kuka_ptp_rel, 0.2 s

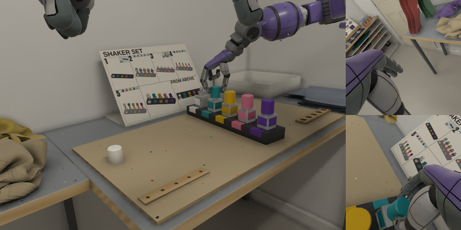R joints 127 97 -113 118 -117 48 -145, 431 -415 119, 0 0 -100, 100 -5 0, 29, tips 14 25 124, 24 69 125, 6 69 125, -10 41 59. L joints 104 77 -45 127 73 -103 60, 430 329 331, 0 1 -100, -94 -34 0, 96, tips 15 12 123, 21 -106 124, 4 -106 125, -13 -107 122. Torso joints 437. Base. Camera 388 512 318, 20 -93 -30, -98 -20 -5

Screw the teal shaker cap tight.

R: PTP_REL {A1 -1.41, A2 -3.93, A3 0.39, A4 3.76, A5 -11.76, A6 12.74, A7 28.65}
R: GRIP(13.8)
L: PTP_REL {A1 0.03, A2 -0.09, A3 -0.02, A4 -0.01, A5 -0.03, A6 -0.07, A7 0.03}
